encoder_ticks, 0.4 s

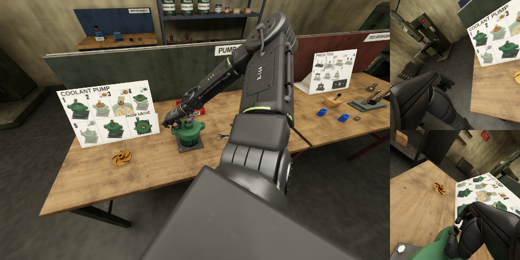R joints -24 118 -16 115 -3 5 98, 440 -370 123, 7 3 -100, 86 50 8, 14, tips 14 20 90, 14 59 92, 5 36 62, -8 34 53, -18 33 49. L joints 104 37 -90 105 68 -81 69, 559 102 305, 0 0 -100, -100 0 0, 81, tips 13 10 103, 18 -89 104, 3 -90 105, -11 -90 102, -24 -88 86. Torso joints 749. Base. Head -56 48. Camera 98 -67 598, 38 -56 -74, -83 -56 0
1772,3394,1869,3358,2019,2103,3159,14,14,20,90,14,59,92,5,36,62,-8,34,53,-18,33,49,3229,2473,1020,3239,2825,1127,2834,81,13,10,103,18,-89,104,3,-90,105,-11,-90,102,-24,-88,86,749,0,0,2048,1415,2589

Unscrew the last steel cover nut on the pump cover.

1707,3408,1971,3525,2328,1549,3436,15,14,21,90,14,59,92,5,36,62,-8,34,55,-18,33,50,3229,2472,1020,3238,2825,1126,2834,81,13,10,103,18,-89,104,3,-90,105,-11,-90,102,-24,-88,86,749,0,0,2048,1417,2589
